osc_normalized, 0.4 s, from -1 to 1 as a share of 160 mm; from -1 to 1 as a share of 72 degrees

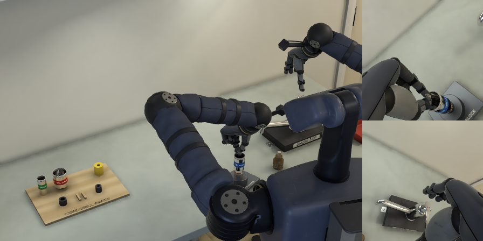R 640 -160 1171, 0 0 -100, 100 0 0, 96, tips 15 -12 123, 21 106 124, 4 106 125, -13 107 122, -28 104 102. L 541 52 997, 2 0 -100, -95 -31 -2, 0, tips 16 -39 123, 16 -54 126, 7 -45 64, -10 -43 57, -22 -42 51. Camera -918 562 2101, 82 -19 -54, -23 -97 -1

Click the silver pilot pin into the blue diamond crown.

[0.000, 0.000, 0.000, 0.000, 0.000, 0.000, -1.00, 0.000, 0.000, 0.000, 0.000, 0.000, 0.000, 0.000, 0.000, 0.000, 0.000, 0.000, 0.000, 0.000, 0.000, 0.000, 0.004, 0.000, -0.050, 0.000, 0.000, 0.000, 0.99, -0.001, 0.005, 0.007, 0.001, 0.006, -0.003, 0.000, 0.000, 0.000, 0.001, 0.001, -0.008, 0.000, 0.000, 0.000]
